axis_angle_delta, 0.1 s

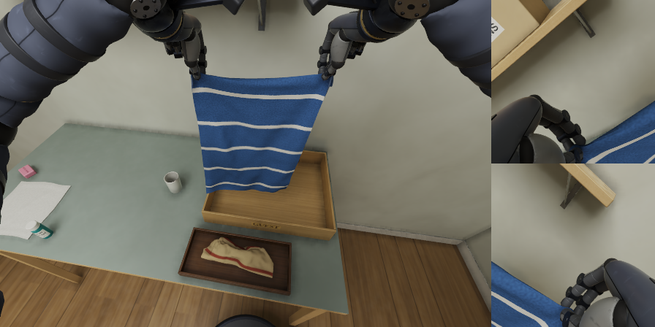R 544 -166 604, 22 0 -98, 98 0 22, 0, tips 19 44 121, 23 59 125, 5 52 122, -10 43 56, -22 42 51. L 548 97 604, 21 0 -98, -98 0 -21, 0, tips 14 -44 122, 24 -57 124, 6 -58 125, -10 -43 56, -22 -42 51. Base. Head 0 49. Camera 128 -1 803, 66 0 -75, 0 -100 0

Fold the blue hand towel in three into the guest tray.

right position: 0.0 0.1 0.0; rotation: -0.91 0.40 0.09 0.1; thumb: -0.1 1.6 -0.7; index: -0.2 -1.2 -0.5; middle: 0.0 -0.6 -0.3; ring: 0.0 0.0 0.0; little: 0.1 -0.1 0.1
left position: 0.0 0.1 0.0; rotation: -0.87 -0.49 -0.08 0.1; gripper: 0.0; thumb: 0.3 -1.8 -0.8; index: -0.2 0.9 -0.3; middle: -0.1 1.1 -0.5; ring: 0.0 0.0 0.0; little: 0.1 0.1 0.1
base: -0.1 0.0 -4.8
